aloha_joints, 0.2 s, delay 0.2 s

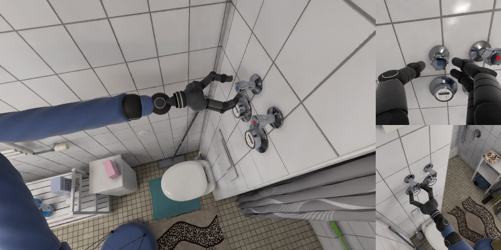R joints 124 -15 101 111 -10 -5 -20, 570 -902 1672, 0 -100 0, -99 0 -17, 60, tips 0 -42 177, 15 41 178, -15 41 178. Torso joints 838. Camera 226 -644 2152, 44 -12 -89, -25 -97 1
[2.162, -0.267, 1.754, 1.931, -0.182, -0.091, -0.355, 0.40, 0.000, -0.042, 0.177, 0.015, 0.041, 0.178, -0.015, 0.041, 0.178, 0.838]

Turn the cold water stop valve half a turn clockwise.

[2.157, -0.220, 1.745, 1.896, -0.177, -0.107, -0.358, 0.12, 0.000, -0.021, 0.177, 0.015, 0.020, 0.178, -0.015, 0.020, 0.178, 0.839]
